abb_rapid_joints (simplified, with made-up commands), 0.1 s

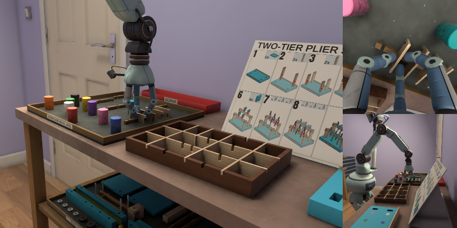R joints -16 28 104 -5 40 1, 450 131 35, 0 -1 -100, 95 31 0, 19, tips 0 -17 147, 15 9 146, -15 9 147. Torso joints 230. Base. Camera 84 -712 280, 48 84 -26, 87 -49 4
MoveAbsJ [-15.7,27.5,103.8,-4.5,39.6,1.0], v10, fine, tool0;
g_MoveTo 18.8;
Set_thumb [0.0,-16.8,146.7];
Set_index [15.1,9.1,146.5];
Set_middle [-15.4,9.0,146.6];
Set_torso [230.0];
Set_base [0.0,0.0,0.0];

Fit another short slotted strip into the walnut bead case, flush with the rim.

g_MoveTo 10.4;
Set_thumb [0.0,-11.8,146.7];
Set_index [11.1,6.1,146.5];
Set_middle [-11.4,6.0,146.6];
